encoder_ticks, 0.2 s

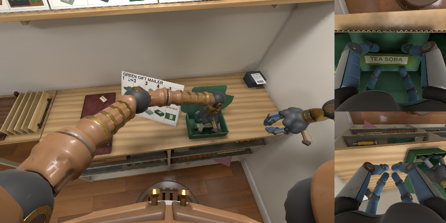R joints 107 64 -98 110 79 -77 -50, 485 -563 194, 22 28 -93, 56 75 36, 18, tips 0 -19 179, 18 0 178, 0 19 178, -19 0 179. L joints -10 61 -94 65 65 -74 40, 569 -251 37, 0 0 -100, -78 63 0, 90, tips 0 55 179, 55 0 179, 0 -54 179, -55 0 179. Torso joints 542. Base. Head 1 57. Camera 106 -5 923, 54 1 -84, 2 -100 0
3262,2778,930,3298,2942,1167,1477,18,0,-19,179,18,0,178,0,19,178,-19,0,179,1934,2740,975,2784,2782,1202,2509,90,0,55,179,55,0,179,0,-54,179,-55,0,179,542,0,0,2048,2061,2699

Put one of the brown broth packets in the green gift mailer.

3262,2778,930,3299,2942,1167,1477,19,0,-19,179,19,0,178,0,19,179,-19,0,179,1952,2755,983,2833,2783,1170,2529,90,0,55,179,55,0,178,-1,-55,179,-56,0,178,543,0,0,2048,2061,2699
